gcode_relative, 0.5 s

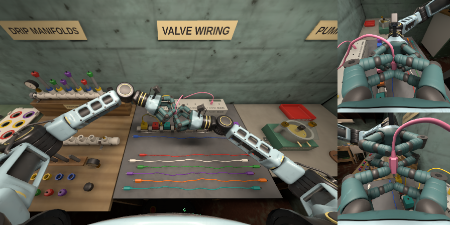R 452 -14 199, 21 98 2, 98 -21 -4, 9, tips 19 -12 108, 19 13 108, -19 6 108, -19 -7 108. L 449 -34 226, -17 -92 -36, -98 18 0, 1, tips 18 8 108, 19 -9 108, -19 -6 108, -19 7 108. Base. Head 0 49. Camera 132 0 592, 66 0 -75, 0 -100 0

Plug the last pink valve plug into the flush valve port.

T1 G91 G1 X0.0 Y0.0 Z0.0 A0.0 B0.0 C0.0 S0.0
T1 M100 (thumb) 0.1 1.3 0.6
T1 M100 (index) 0.0 -0.9 0.2
T1 M100 (ring) 0.0 1.3 0.4
T2 G91 G1 X0.0 Y0.0 Z0.0 A0.0 B0.0 C0.0 S0.0
